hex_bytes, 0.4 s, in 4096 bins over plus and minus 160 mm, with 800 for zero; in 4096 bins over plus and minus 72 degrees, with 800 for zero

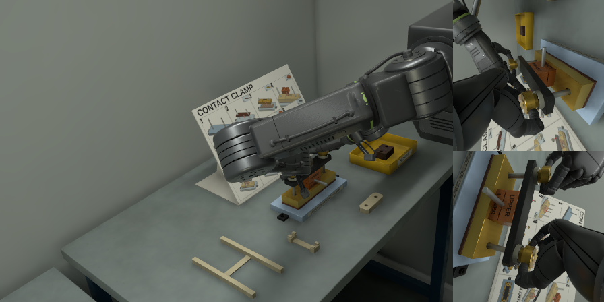R 190 716 1259, -7 67 74, -100 0 -10, 16, tips 13 19 92, 14 57 92, 5 38 53, -8 36 47, -18 35 43. L 89 715 1161, -47 67 57, -77 0 -64, 15, tips 17 -21 90, 14 -58 94, 5 -38 53, -8 -36 47, -19 -35 43. Base. Camera 832, -5 48 88, 99 11 0

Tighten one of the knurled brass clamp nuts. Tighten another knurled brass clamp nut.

8078057FC7BE8007C4C307D77028717D78FB8708008008008008008008008008008008018017B37FC7C0C7581E8BD8307D06FE891800800800800800800800800800800800800
